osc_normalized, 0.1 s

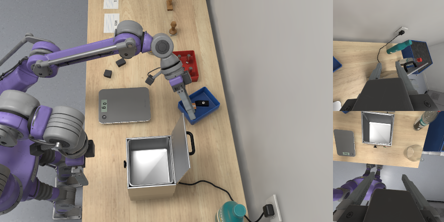R 329 -251 413, 0 0 -100, 0 -100 0, 80. L 651 -65 323, 38 -63 -67, -14 -76 63, 40. Camera 483 -554 1272, 8 46 -88, 100 -9 4

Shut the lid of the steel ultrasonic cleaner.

[0.000, 0.000, 0.000, 0.000, 0.000, 0.000, -1.00, -0.059, -0.004, 0.014, 0.000, 0.000, 0.000, -0.01]
